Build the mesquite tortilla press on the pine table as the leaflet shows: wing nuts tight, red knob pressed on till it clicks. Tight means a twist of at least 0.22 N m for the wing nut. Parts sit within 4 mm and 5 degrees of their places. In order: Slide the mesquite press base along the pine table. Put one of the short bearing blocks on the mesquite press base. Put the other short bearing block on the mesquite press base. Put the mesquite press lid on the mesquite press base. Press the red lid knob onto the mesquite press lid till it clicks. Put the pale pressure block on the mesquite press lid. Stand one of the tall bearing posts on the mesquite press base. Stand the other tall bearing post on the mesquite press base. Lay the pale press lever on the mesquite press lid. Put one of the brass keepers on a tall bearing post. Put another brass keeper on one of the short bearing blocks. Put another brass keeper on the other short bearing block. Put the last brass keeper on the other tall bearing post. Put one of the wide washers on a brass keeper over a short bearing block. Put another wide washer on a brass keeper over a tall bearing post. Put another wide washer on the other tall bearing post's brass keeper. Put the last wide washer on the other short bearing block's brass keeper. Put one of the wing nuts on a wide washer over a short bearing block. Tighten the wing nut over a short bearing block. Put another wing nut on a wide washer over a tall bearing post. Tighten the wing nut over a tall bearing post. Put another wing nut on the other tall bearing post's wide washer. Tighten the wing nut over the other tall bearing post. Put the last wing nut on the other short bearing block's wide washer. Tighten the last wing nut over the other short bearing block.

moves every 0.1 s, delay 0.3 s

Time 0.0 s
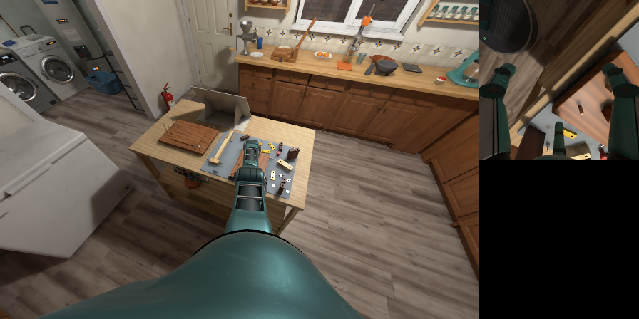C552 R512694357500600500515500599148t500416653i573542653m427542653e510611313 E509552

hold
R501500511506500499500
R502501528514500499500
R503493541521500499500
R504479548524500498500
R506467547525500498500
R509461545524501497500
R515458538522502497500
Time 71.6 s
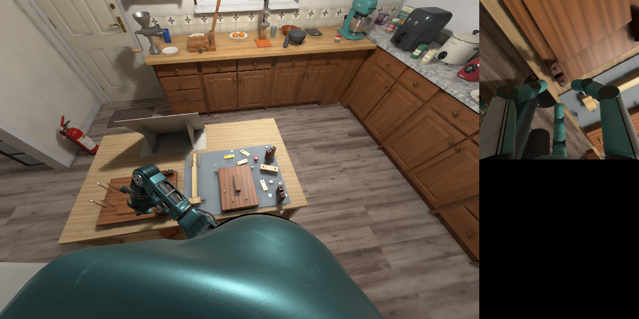C556 R411675304499600506578498562046t500469652i527516652m473516652e474636271 E520556

B500500441
B500500435
R501500500 B500500428
B500500423
B500500419
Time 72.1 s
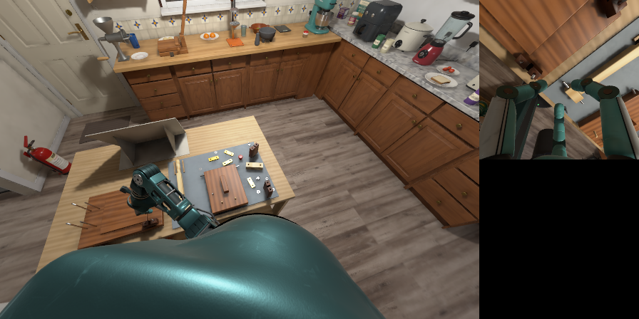C556 R411675304499600506578498562046t500469652i527516652m473516652e474636271 E520556

B500500417
B500500415
B500500415
B500500416
B500500417
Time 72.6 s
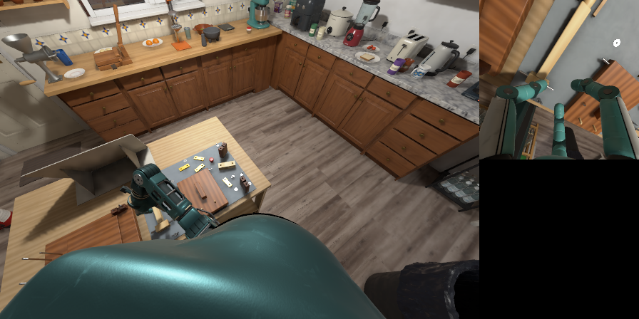C556 R411675304499600506578498562046t500469652i527516652m473516652e474636271 E520556

B500500420
B500500424
B500500429
B500500436
B500500444
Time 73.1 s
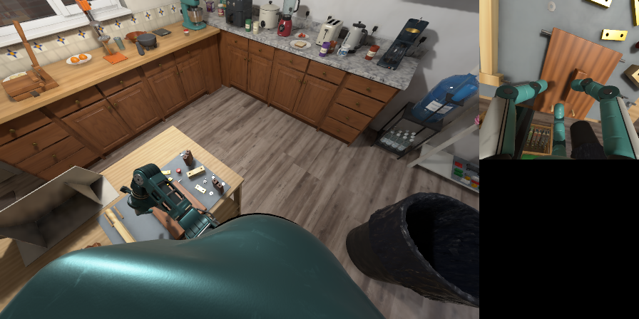C556 R411675304499600506578498562046t500469652i527516652m473516652e474636271 E520556

B500500452
B500500461
B500500470
R499500499 B500500479
B500500489
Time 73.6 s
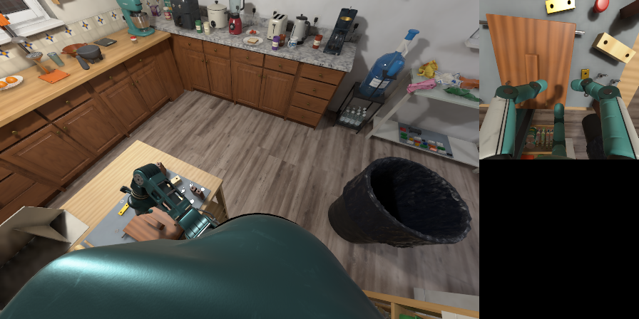C556 R411675304499600506578498562046t500469652i527516652m473516652e474636271 E520556

hold
hold
B500500500 E503500
E521500
E551500
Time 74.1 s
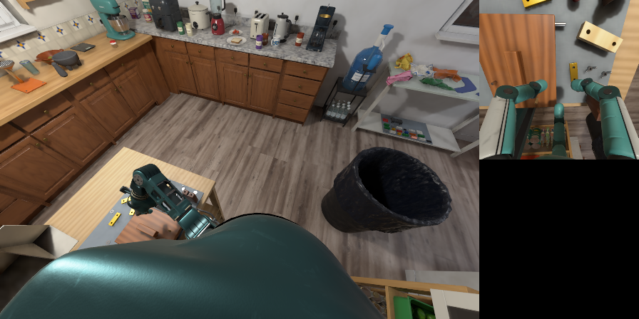C556 R411675304499600506578498562046t500469652i527516652m473516652e474636271 E520556

E586500
E614500
E626500
E621500
E597500
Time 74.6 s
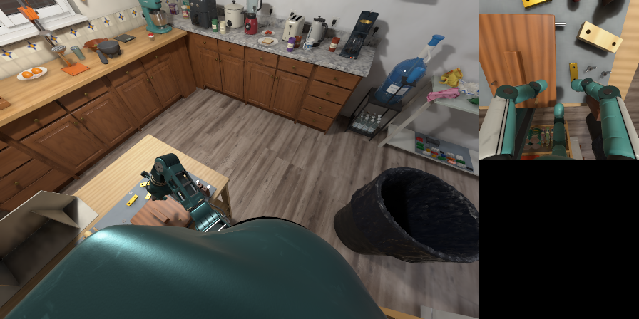C556 R429675322500600506590498544046t500469652i527516652m473516652e483636276 E533556

E561500
hold
hold
hold
hold
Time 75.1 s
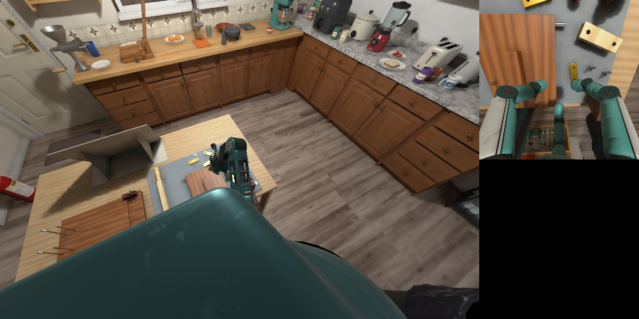C556 R484675347503600505600498493046t500469652i527516652m473516652e508636280 E563556

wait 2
R488501498499492500500t500497500i503502500m498501500
R476502495498483500500t500495500i504503500m496502500
R464502493497475501500
R460503491497471501500
R463504491497473501500
